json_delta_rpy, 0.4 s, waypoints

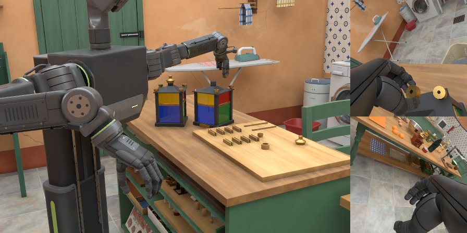R 416 -342 227, 0 0 -100, 94 34 0, 40, tips 13 13 104, 18 66 105, 3 66 106, -10 66 102, -23 68 92. L 84 870 248, 1 -1 -100, 22 -98 1, 16, tips 13 -25 104, 20 -55 105, 5 -53 105, -8 -36 47, -18 -35 43. Base. Camera 848 -928 572, -49 83 -26, 87 50 -3

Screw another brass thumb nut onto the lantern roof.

{"right": {"position": {"x": -0.1, "y": 0.0, "z": 0.1}, "thumb": {"thumb_x": 0.1, "thumb_y": 0.0, "thumb_z": -0.1}, "index": {"index_x": 0.0, "index_y": 0.2, "index_z": -0.1}, "middle": {"middle_x": 0.0, "middle_y": -0.1, "middle_z": -0.9}, "ring": {"ring_x": 0.0, "ring_y": 0.6, "ring_z": -0.1}, "little": {"little_x": 0.2, "little_y": -0.3, "little_z": 0.0}}, "left": {"position": {"x": -89.6, "y": 23.9, "z": -14.5}, "rotation": {"roll": 0.3, "pitch": 0.5, "yaw": 6.4}, "grip": 0.02, "thumb": {"thumb_x": 1.4, "thumb_y": -13.7, "thumb_z": -4.0}, "index": {"index_x": -1.3, "index_y": 8.2, "index_z": -2.2}, "middle": {"middle_x": 0.7, "middle_y": 4.6, "middle_z": -1.9}, "ring": {"ring_x": -0.1, "ring_y": -0.1, "ring_z": -0.2}, "little": {"little_x": 0.5, "little_y": 0.8, "little_z": 0.6}}, "base": {"forward": 0.8, "left": -0.4, "turn_left": 0.0}}
